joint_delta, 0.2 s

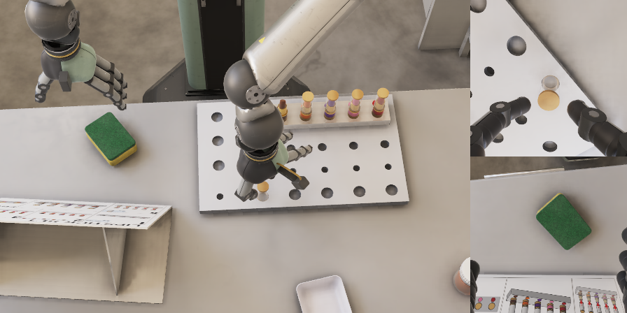R joints -33 142 36 124 -57 27 73, 450 -251 1076, 0 0 -100, 0 100 0, 126, tips 0 -75 145, 23 74 147, 0 74 147, -23 74 147. L joints 111 7 -126 78 -65 28 -64, 593 74 978, -4 4 -100, 72 -69 -6, 33, tips 0 27 145, 23 -103 129, 0 -24 147, -23 -101 131. Torso joints 763. Base. Camera 1197 31 2255, -46 0 -89, 3 100 -2

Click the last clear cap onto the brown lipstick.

L486499496497508489502490t500495500i500500500m500506500r500498498 B500500500
